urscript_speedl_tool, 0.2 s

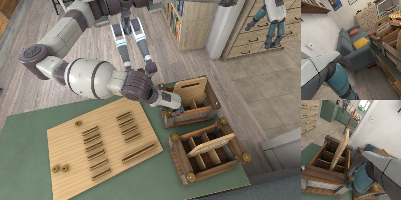R 43 613 295, 2 100 1, 99 -2 -10, 14, tips 24 40 152, 33 71 153, 8 79 154. L 478 477 605, 1 100 0, -34 0 94, 119, tips 21 14 152, 30 -130 154, 6 -130 154. Camera 1523, -6 86 50, 100 7 0

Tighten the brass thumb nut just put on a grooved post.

speedl(in_tool([-0.001, -0.002, -0.001, 0.03, -0.01, 1.05]), a=5) # right
rq_move(254) # right
set_thumb([-0.008, -0.003, 0.004]) # right
set_index([0.000, 0.000, 0.000]) # right
set_middle([0.000, 0.000, 0.000]) # right
speedl(in_tool([0.000, 0.000, 0.000, 0.00, 0.00, 0.00]), a=5) # left
rq_move(0) # left
set_thumb([0.000, 0.000, 0.000]) # left
set_index([0.000, 0.000, 0.000]) # left
set_middle([0.000, 0.000, 0.000]) # left
